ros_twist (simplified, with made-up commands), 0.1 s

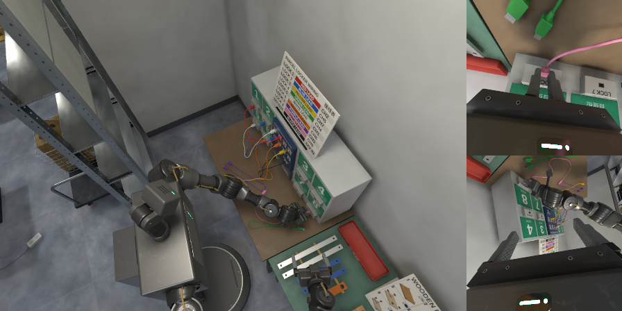R 541 -171 399, 18 80 -57, -98 22 0, 110. L 683 98 66, 66 11 -74, -16 99 1, 15. Base. Camera 308 -339 1643, 5 50 -86, 96 -26 -10

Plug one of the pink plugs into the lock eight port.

right_twist: {linear: {x: 0.000, y: 0.000, z: 0.000}, angular: {x: 0.00, y: 0.00, z: 0.00}}
right_gripper: {position: 0.110}
left_twist: {linear: {x: 0.000, y: 0.000, z: 0.000}, angular: {x: 0.00, y: 0.00, z: 0.00}}
left_gripper: {position: 0.028}
cmd_vel: {linear: {x: 0.000, y: 0.000}, angular: {z: 0.00}}
